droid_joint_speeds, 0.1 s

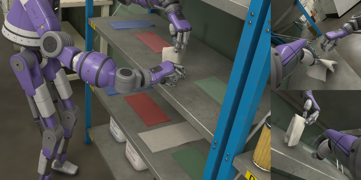R joints 48 20 -7 48 114 -50 -97, 652 -192 993, 60 52 -60, 45 40 80, 22, tips 15 28 124, 24 66 126, 6 65 126, -10 40 66. L joints 75 1 -48 60 46 -61 -5, 622 -91 1073, 14 -9 -99, -69 70 -16, 0, tips 15 -39 126, 25 -49 125, 6 -49 126, -10 -43 55. Torso joints 525. Camera 773 -1228 1549, -22 83 -51, 95 31 9

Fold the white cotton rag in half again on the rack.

[0.00, 0.00, 0.00, 0.00, 0.00, 0.00, 0.00, 0.76, 0.000, 0.000, 0.000, 0.000, 0.000, 0.000, 0.000, 0.000, 0.000, 0.000, 0.000, 0.000, -0.02, 0.06, -0.12, 0.09, -0.20, 0.05, -0.01, 1.00, 0.000, 0.000, 0.000, 0.000, 0.000, 0.000, 0.000, 0.000, 0.000, 0.000, 0.000, 0.000, 0.000]
